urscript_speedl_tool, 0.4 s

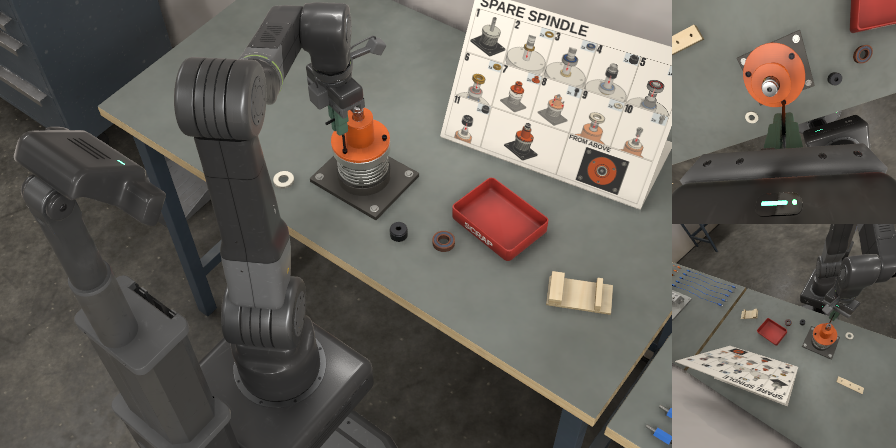R -93 1154 1141, 0 100 0, 56 0 -83, 4. Base. Camera 1349, -7 78 62, 100 9 0

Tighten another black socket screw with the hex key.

speedl(in_tool([0.005, -0.008, 0.001, 0.00, 0.00, 2.13]), a=5)
rq_move(255)
set_base([0.000, 0.000, 0.000])
